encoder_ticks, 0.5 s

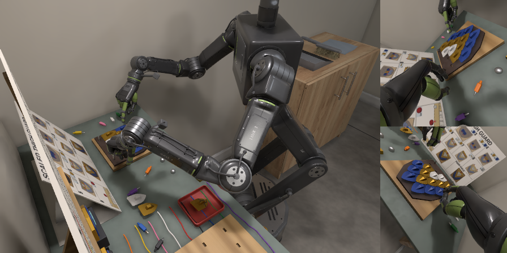R joints 41 15 -31 84 53 -74 -27, 552 -42 52, 5 9 -99, 51 85 10, 0, tips 33 78 94, 29 110 121, 5 40 64, -10 37 59, -22 38 55. L joints 31 44 -19 99 67 -75 -31, 515 269 81, 12 5 -99, -62 78 -4, 20, tips 14 -30 124, 24 -65 125, 7 -65 125, -10 -41 65, -21 -39 59. Torso joints 406. Base. Camera 293 935 753, 0 -78 -63, -100 2 -2
2511,2216,1691,3004,2649,1210,1736,0,33,78,94,29,110,121,5,40,64,-10,37,59,-22,38,55,2397,2554,1830,3174,2805,1196,1690,20,14,-30,124,24,-65,125,7,-65,125,-10,-41,65,-21,-39,59,406,0,0,2048

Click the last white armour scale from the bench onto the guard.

2512,2216,1691,3000,2650,1212,1733,0,33,78,94,29,109,121,5,40,64,-10,37,59,-22,38,55,2131,2704,2024,3252,2882,1325,1560,20,15,-30,124,24,-65,125,7,-65,125,-10,-40,66,-21,-39,59,407,0,0,2048
